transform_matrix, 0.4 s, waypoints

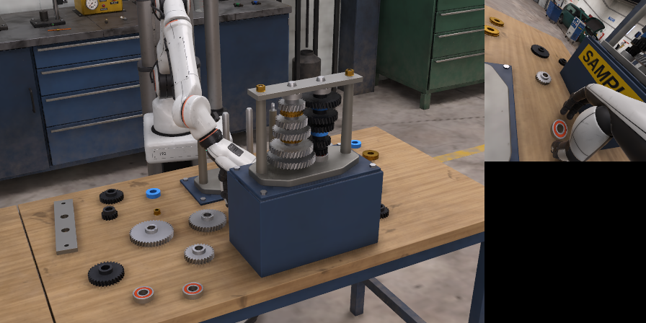R 652 151 834, 0 0 -100, 50 86 0, 64, tips 22 23 177, 34 109 178, 9 109 178, -14 57 94, -30 55 84. Base. Camera 2159 -73 1676, -90 13 -43, 16 99 -2
matrix: -0.864 0.503 -0.003 0.652 0.503 0.864 -0.002 0.151 0.001 -0.003 -1.000 0.834; gripper: 0.064; thumb: 0.022 0.023 0.177; index: 0.034 0.109 0.178; middle: 0.009 0.109 0.178; ring: -0.014 0.057 0.094; little: -0.030 0.055 0.084
base: 0.000 0.000 0.000

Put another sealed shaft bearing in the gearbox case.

matrix: -0.864 0.504 -0.002 0.651 0.504 0.864 -0.001 0.151 0.001 -0.002 -1.000 0.823
